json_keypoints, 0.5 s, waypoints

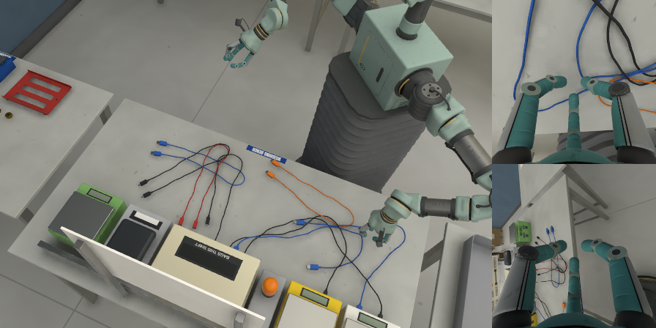R 502 -334 224, 74 0 -67, -67 0 -74, 27, tips 0 -21 146, 19 11 147, -18 11 147. L 227 450 48, 8 -1 -100, 98 -19 8, 26, tips 0 21 146, 18 -11 147, -18 -11 147. Base. Camera 877 785 1369, -21 -48 -85, -94 33 5
{"right": {"points": [413.4, -333.5, 304.5, 518.0, -333.6, 241.2, 486.5, -333.7, 206.5], "thumb": [0.0, -21.4, 146.3], "index": [18.6, 10.8, 146.8], "middle": [-18.4, 10.9, 146.8]}, "left": {"points": [218.0, 451.8, 167.7, 249.9, 445.9, 49.9, 204.5, 454.6, 46.3], "thumb": [0.0, 20.7, 146.4], "index": [18.4, -11.1, 146.7], "middle": [-18.4, -10.9, 146.8]}, "base": [0.0, 0.0, 0.000]}

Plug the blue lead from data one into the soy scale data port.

{"right": {"points": [413.5, -333.4, 304.6, 518.1, -333.5, 241.2, 486.5, -333.6, 206.5]}, "left": {"points": [289.8, 486.7, 171.9, 378.4, 480.6, 87.9, 340.5, 483.1, 60.8], "thumb": [0.0, 21.0, 146.0], "index": [18.9, -11.2, 146.0], "middle": [-18.7, -10.6, 146.3]}, "base": [-0.1, -0.1, 0.000]}
